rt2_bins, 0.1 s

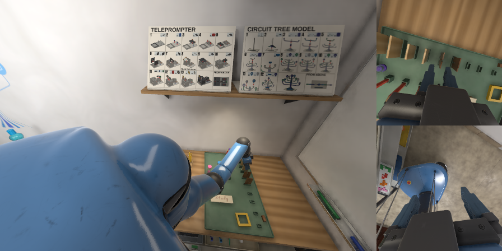R 227 -214 877, 0 0 -100, 0 -100 0, 94. L 692 351 920, 28 -17 -94, -52 -86 0, 23. Base. Head 60 35. Camera 74 76 1640, 41 71 -57, 87 -50 0

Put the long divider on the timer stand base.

0 128 128 128 128 128 128 0 130 124 121 128 128 123 192 128 128 128 128 128
